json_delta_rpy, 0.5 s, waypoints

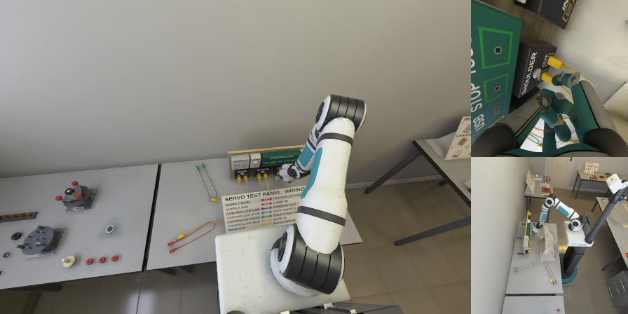R 546 -186 906, 45 3 -89, -74 57 -35, 25, tips 0 32 87, 20 -6 147, -3 -9 125, -12 16 146, 18 6 103. Base. Camera 16 175 1857, 59 -9 -80, -14 -99 0

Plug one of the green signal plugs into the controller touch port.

{"arm": {"position": {"x": -52.2, "y": -71.3, "z": 19.5}, "rotation": {"roll": -4.9, "pitch": 2.8, "yaw": 19.8}, "grip": 0.19, "thumb": {"thumb_x": 0.0, "thumb_y": -3.9, "thumb_z": 12.9}, "index": {"index_x": -0.4, "index_y": -0.1, "index_z": 0.0}, "middle": {"middle_x": -9.9, "middle_y": -7.8, "middle_z": -17.9}, "ring": {"ring_x": -0.4, "ring_y": -0.2, "ring_z": 0.0}, "little": {"little_x": 2.8, "little_y": 1.6, "little_z": -12.1}}, "base": {"forward": -0.1, "left": 0.0, "turn_left": 0.0}}
